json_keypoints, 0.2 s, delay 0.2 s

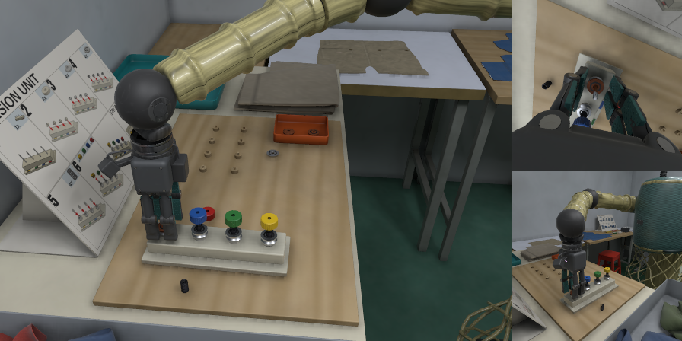R 792 353 876, 0 0 -100, 40 -91 0, 40. Base. Camera 374 843 1426, 36 -73 -58, -90 -44 0
{"arm": {"points": [792.7, 353.0, 995.7, 780.2, 379.9, 875.7, 804.3, 325.5, 875.8]}, "base": [0.0, 0.0, 0.000]}

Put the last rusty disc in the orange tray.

{"arm": {"points": [792.7, 352.8, 996.5, 784.6, 370.3, 876.5, 800.2, 335.1, 876.5]}, "base": [0.2, 0.0, 0.000]}
